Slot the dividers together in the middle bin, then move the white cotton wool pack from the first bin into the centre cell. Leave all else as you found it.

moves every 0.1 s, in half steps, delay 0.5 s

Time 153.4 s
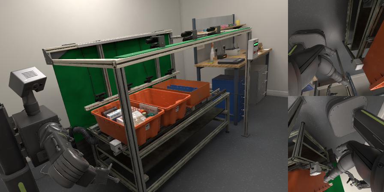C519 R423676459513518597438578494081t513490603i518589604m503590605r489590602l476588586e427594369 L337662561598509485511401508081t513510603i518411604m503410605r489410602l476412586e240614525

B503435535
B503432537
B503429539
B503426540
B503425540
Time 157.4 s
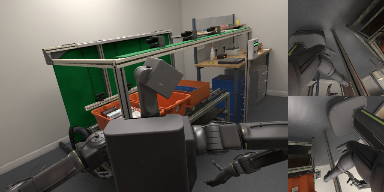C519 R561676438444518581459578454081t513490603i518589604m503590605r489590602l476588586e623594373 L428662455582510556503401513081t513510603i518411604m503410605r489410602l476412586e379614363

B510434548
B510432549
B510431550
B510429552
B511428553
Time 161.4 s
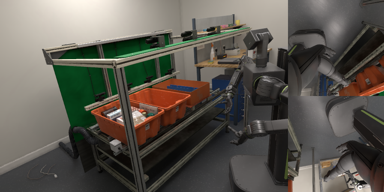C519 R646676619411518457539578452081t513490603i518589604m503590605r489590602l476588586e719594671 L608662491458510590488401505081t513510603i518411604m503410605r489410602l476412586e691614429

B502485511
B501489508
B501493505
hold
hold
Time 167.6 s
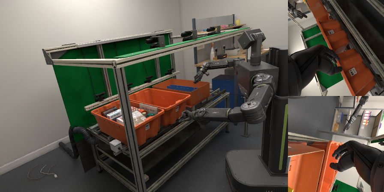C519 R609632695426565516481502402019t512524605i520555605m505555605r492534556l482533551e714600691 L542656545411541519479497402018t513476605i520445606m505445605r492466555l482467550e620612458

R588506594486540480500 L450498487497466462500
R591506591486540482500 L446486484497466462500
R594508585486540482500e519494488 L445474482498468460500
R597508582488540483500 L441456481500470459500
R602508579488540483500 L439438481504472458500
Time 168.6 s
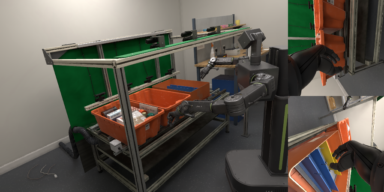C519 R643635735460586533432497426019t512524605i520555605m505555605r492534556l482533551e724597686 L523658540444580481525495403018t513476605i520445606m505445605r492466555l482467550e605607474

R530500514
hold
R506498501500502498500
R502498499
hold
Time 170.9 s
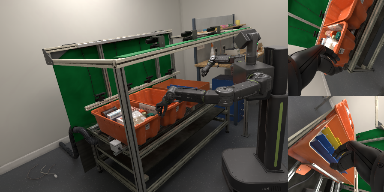C519 R643637759477592532419500442019t512524605i520555605m505555605r492534556l482533551e711594700 L508637537470594486542500409018t513476605i520445606m505445605r492466555l482467550e597599492

B516478520
B508489509
hold
hold
hold
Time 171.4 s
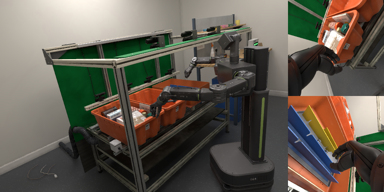C519 R602638775473592528428500431019t512524605i520555605m505555605r492534556l482533551e678594725 L499637536473595482554500416018t513476605i520445606m505445605r492466555l482467550e594599504

hold
hold
hold
hold
R505520496503500499500
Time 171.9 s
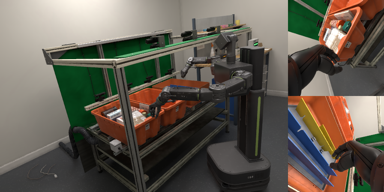C519 R598637776473592528429500430019t512524605i520555605m505555605r492534556l482533551e674594728 L499637535473594482556500417018t513476605i520445606m505445605r492466555l482467550e593599505

R506548496505502496500
R512586495506504492500
R516612495509504491500
R516618495508504493500
R513612493505502494500e495530504
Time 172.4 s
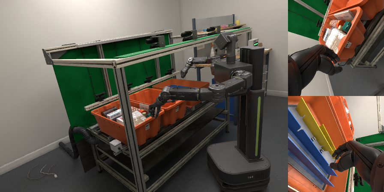C519 R598637776473592528429500430019t512524605i520555605m505555605r492534556l482533551e674594728 L499637536473594482556500417018t513476605i520445606m505445605r492466555l482467550e593599505

R507596495
R506582496
R504564497
R504548497503500499500
R501528498
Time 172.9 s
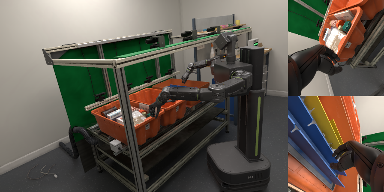C519 R600658776478592533427507432019t512524605i520555605m505555605r492534556l482533551e674597728 L499637536473595482556500417018t513476605i520445606m505445605r492466555l482467550e593599505

hold
hold
hold
hold
R503498499t500505500i500496500m500496500
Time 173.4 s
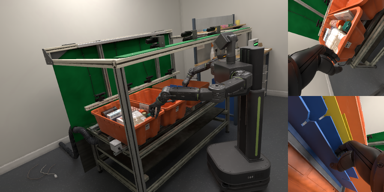C519 R600670775479592533427508432019t512524605i520555605m505555605r492534556l482533551e672601729 L499637536473595482556500417018t513476605i520445606m505445605r492466555l482467550e593599505

hold
Rt500505500i500495500m500496500
Rt500505500i500495500m500495500
Rt500505500i500495500
Rt500505500i500495500m500495500
Rt500505500i500495500m500495500
Rt500500499i500499500m500495500
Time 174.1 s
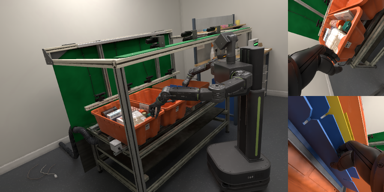C519 R600671776479592534427509432011t512528605i520551605m505552605r492534556l482533551e672601729 L499637536473594482556500417018t513476605i520445606m505445605r492466555l482467550e593599505

Rt500504499i500497499m500499500
Rt501511496i499495498m500498498r500500498l500500498
R501490498t502517494i498493497m499496497
R501478498t502518493i498492497m499494496r500500497l501500498
R501454498t502516494l501500498
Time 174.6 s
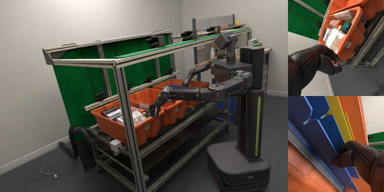C519 R600671775479592534427509432002t512532605i520546606m505546605r492534556l482533551e672601729 L499637536473594482556500417018t513476605i520445606m505445605r492466555l482467550e593599505

R501428498497500501500t502515494m500493496r500500498
R503400499496500503500i498491496r500500498l500500498
R501378498495500506500r500500498l500500498e520472492
R500364496494500508500e520476492
R496356494493500510500r500500498l500501498
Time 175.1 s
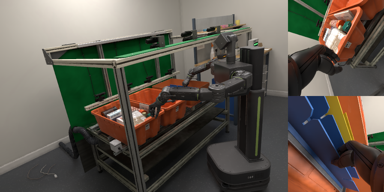C519 R600670776479592534427509432000t513534604i520546606m505546605r492534554l482533549e672601729 L499637536473594482556500417018t513476605i520445606m505445605r492466555l482467550e593599505

R479370476491500509500
R452396453494500508500
R428432427495500506500r500501498l500501498
R409462410
R402484402e476492508
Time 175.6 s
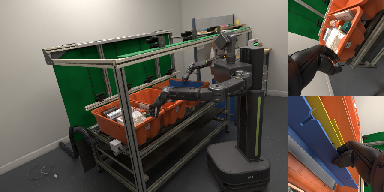C519 R600652775477592532427505432000t513534604i521545605m505546605r492533551l482533546e676595727 L499637536473594482556500417018t513476605i520445606m505445605r492466555l482467550e593599505

R399494399498498504500
R397498398r500501499
R396498397498498504500
R397500395496500503500
R397500395
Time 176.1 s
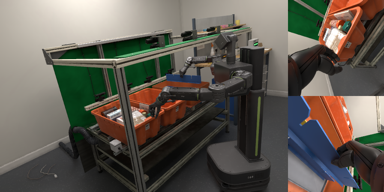C519 R590633766473592528427499432000t513534604i521545605m505546605r492534548l482535543e676590727 L499637536473594482556500417018t513476605i520445606m505445605r492466555l482467550e593599505

R397500395498500504500
R396500397e416526515
R396498397497498505500
R394498396
R394498396
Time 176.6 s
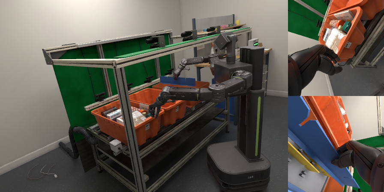C519 R568633744472592527427498432000t513534604i521545605m505546605r492535547l482535543e665589730 L498637536473594482556500417018t513476605i520445606m505445605r492466555l482467550e593599505

R394498396498500504500
R396498397
R396498397498500504500
R396498397
R396498397500500504500
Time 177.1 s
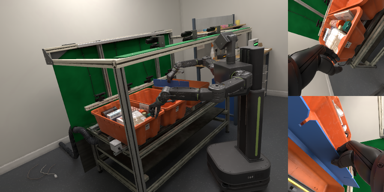C519 R549633726471592525427496431000t513534604i521545605m505546605r492535547l482535543e651593732 L498637536473594482556500417018t513476605i520445606m505445605r492466555l482467550e593599505

R396498397500500504500
R396498397
R397498395498500504500
R397498395
R397498395500500504500
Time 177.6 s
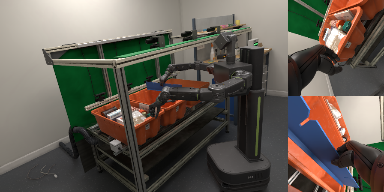C519 R528634706470592524428494431000t513534604i521545605m505546605r492535547l482535543e629601729 L498637536473594482556500417018t513476605i520445606m505445605r492466555l482467550e593599505

R396498397500500504500
R404498403
R420498419
R444496442
R470496467
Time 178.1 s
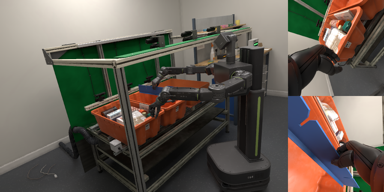C519 R507634686469592523428493431000t513534604i521545605m505546605r492535547l482535543e605608718 L498637536473594482556500417018t513476605i520445606m505445605r492466555l482467550e593599505

hold
hold
hold
hold
hold
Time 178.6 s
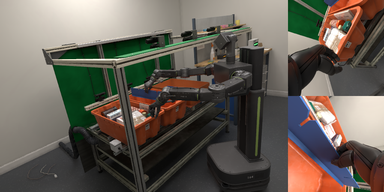C519 R489634669468592522428491431000t513534604i521545605m505546605r492535547l482535543e588609700 L498637536473595482556500417018t513476605i520445606m505445605r492466555l482467550e593599505

R502498501
hold
R504498502
hold
Rt503515494m499492496r499501500
hold
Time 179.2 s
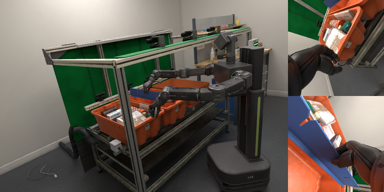C519 R487634667467592523428491431000t513534604i521545605m505546605r492535547l482535543e586608698 L498637536473595482556500417018t513476605i520445606m505445605r492466555l482467550e593599505

hold
R504518497
R505542494500502500500e501514498
R506576492501504498500e502526496
R506602492502506496500e502536492
R505620494502506496500e500546487
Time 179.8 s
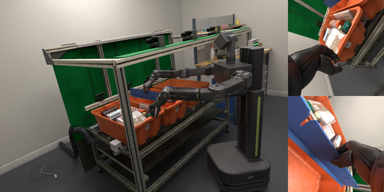C519 R487634667467592523428491431000t513534605i521545605m505546605r491536547l482535543e586609698 L498637536473595482556500417018t513476605i520445606m505445605r492466555l482467550e593599505

R505628496504506497500
R504632497504506497500
R503630499504506497500
R504624497
R504614500
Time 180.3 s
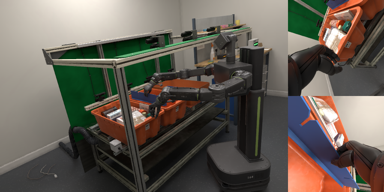C519 R488644666469592523427492433000t513534605i521545605m505546605r491536547l482535543e587612699 L498637536473595482556500417018t513476605i520445606m505445605r492466555l482467550e593599505

R505592498
R504570500
R503546499
R503532499
R503516499
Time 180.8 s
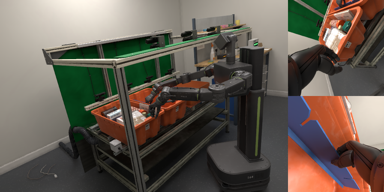C519 R488670666472592526424495435000t513534605i521545605m505546605r491536547l482535543e587622694 L498637536473595482556500417018t513476605i520445606m505445605r492466555l482467550e593599505

R503508499
hold
hold
hold
R503498499t501508497i498496498m500496498
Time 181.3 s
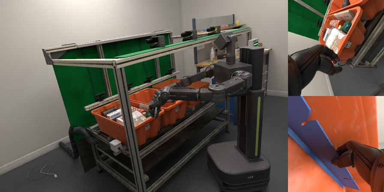C519 R488685666472592527424495436000t513534605i521545605m505546605r491536547l482535543e587628690 L498637536473595482556500417018t513476605i520445606m505445605r492466555l482467550e593599505

R503494499t501500500i500500501m500499500
R503482499t500499500i500501500m500501500
R504464500t500499500i501502500m500502500
R504434500t500499499i500502499m500502499
R507406499t500498500i500503500m500503500e499458529
R512380499t500492500i500507500m500507500r500500501l500500502
R518366500t500493500r500498505l500499503
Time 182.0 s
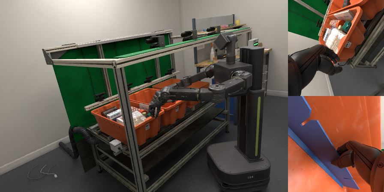C519 R488686666472592527424495436001t513533605i520546606m505546605r491536547l482535543e587629689 L498637536473595482556500417018t513476605i520445606m505445605r492466555l482467550e593599505

R524358501i499505500r500499504l500498505
R530354499
R546358499r500500502l500500502
R565368500l501500501
R591388502r500500502l501500501
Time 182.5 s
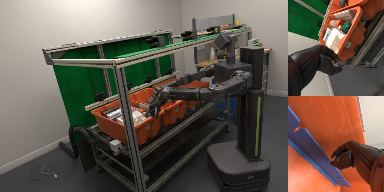C519 R488673666471592527424495436009t513529605i521550605m505551605r491536547l482535543e588623694 L498637536473595482556500417018t513476605i520445606m505445605r492466555l482467550e593599505

R614410502499498497500l501500502e554500557
R630430502r500500502e559548544
R635446504l500500501e557584525
R620460508e550586512
R597472512r500499501e541564508
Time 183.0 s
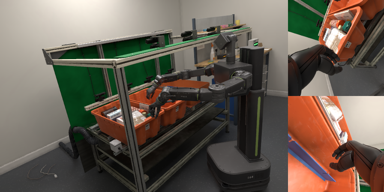C519 R495646666471592527424495436018t513524604i520555605m505555605r491534553l481533548e591613703 L498637536473595482556500417018t513476605i520445606m505445605r492466555l482467550e593599505

R562484510e525538504
hold
R514498503501500498500
hold
hold
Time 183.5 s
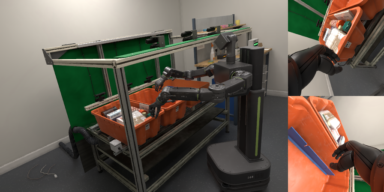C519 R520631666471592526425495435019t513524604i520555605m505555605r491534555l482533550e604623713 L499637536473595482556500417018t513476605i520445606m505445605r492466555l482467550e593599505

hold
hold
hold
B500500497
B499500489
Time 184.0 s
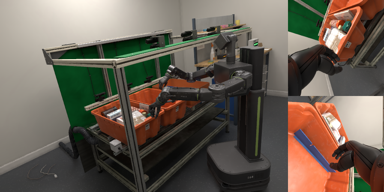C519 R526630667472592526424495435019t513524604i520555605m505555605r491534556l482533550e606625713 L498637536473595482556500417018t513476605i520445606m505445605r492466555l482467550e593599505

B498500477
B497501464
B496501453
B495501443
B494501435
B494501428
B494501423
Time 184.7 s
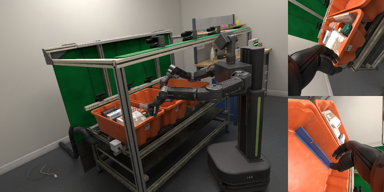C519 R530630673473592528421496438019t513524604i520555605m505555605r491534556l482533550e610625715 L496637543472595483552500414018t513476605i520445606m505445605r492466555l482467550e591599507

B494502420
B493502420
B493501422
B494501425
B494501431
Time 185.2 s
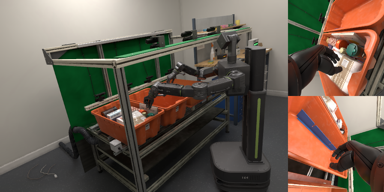C519 R552630703480592533409495458019t513524604i520555605m505555605r491534556l482533550e637625725 L490637584469595490531500405018t513476605i520445606m505445605r492466555l482467550e575599526

B495501439
B496501449
B497501459
B497500471
B498500483
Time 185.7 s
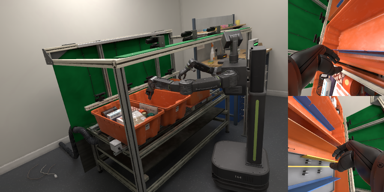C519 R588630731490592537401495485019t513524604i520555605m505555605r491534556l482533550e676625728 L495637635467594499503500400018t513476605i520445606m505445605r492466555l482467550e560599555

B500500492
B501500490
B501500480
B501499466
B502499454
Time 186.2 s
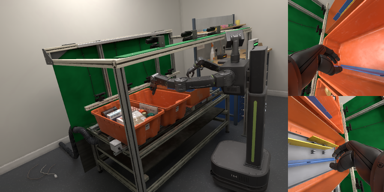C519 R611630742496592538400495500019t513524604i520555605m505555605r491534556l482533550e700625725 L504637661468595504488500401018t513476605i520445606m505445605r492466555l482467550e555599575

B503499444
B503498436
B503498429
B504498424
B504498421
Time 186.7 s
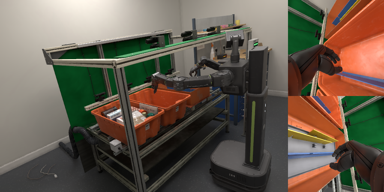C519 R621630747499592539400496508019t513524604i520555605m505555605r491534556l482533550e708625723 L508637674468595507480500402018t513476605i520445606m505445605r492466555l482467550e554599583

B504498420
B503498421
B503498424
B503498429
B503498436
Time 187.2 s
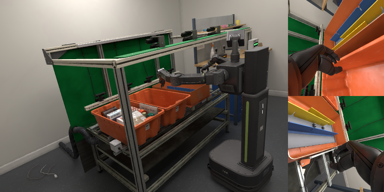C519 R659630759509592538406495533019t513524604i520555605m505555605r491534556l482533550e736625714 L532637716471595514456500410018t513476605i520445606m505445605r492466555l482467550e553599615

B503499445
B502499456
B502499467
B501499479
B500500490
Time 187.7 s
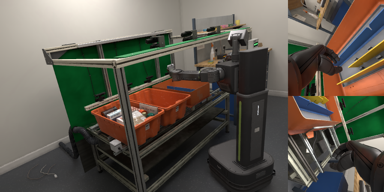C519 R703630759518592534418495557019t513524604i520555605m505555605r491534556l482533550e765625696 L568637753476595522433500425018t513476605i520445606m505445605r492466555l482467550e561599651

hold
hold
hold
hold
hold
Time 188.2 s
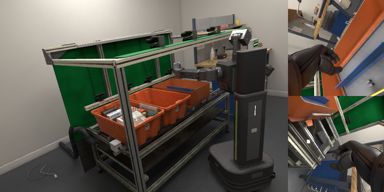C519 R723630756523592531426495567019t513524604i520555605m505555605r491534556l482533550e778625683 L589637767479595525424500434018t513476605i520445606m505445605r492466555l482467550e569599669

hold
E501500
E512500
E533500
E561500
E591500
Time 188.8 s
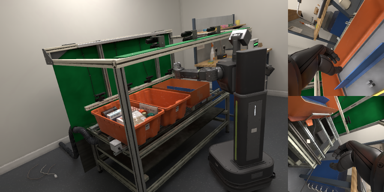C519 R722630756523592531426495567019t513524604i520555605m505555605r491534556l482533550e778625682 L589637767479595525424500435018t513476605i520445606m505445605r492466555l482467550e570599669

E618500
E641500
E658500
E669500
E673500
E670500
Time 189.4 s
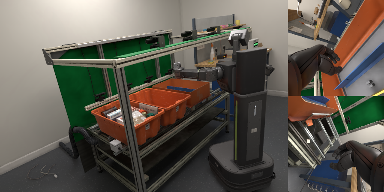C519 R722630756523592531426495567019t513524604i520555605m505555605r491534556l482533550e778625682 L588637767479595525424500435018t513476605i520445606m505445605r492466555l482467550e570599669

E661500
E645500
E624500
E597500
E567500
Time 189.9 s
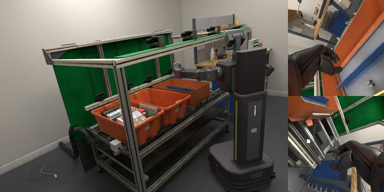C519 R722630756523592531426495567019t513524604i520555605m505555605r491534556l482533550e778625682 L588637767479595525424500435018t513476605i520445606m505445605r492466555l482467550e570599669

hold
hold
hold
hold
hold
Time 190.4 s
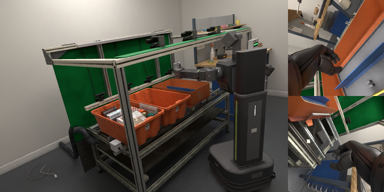C519 R722630756523592531426495567019t513524604i520555605m505555605r491534556l482533550e778625682 L588637767479595525424500435018t513476605i520445606m505445605r492466555l482467550e570599669

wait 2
L502522496
L504548495
L504588492
L506614491
L506622491
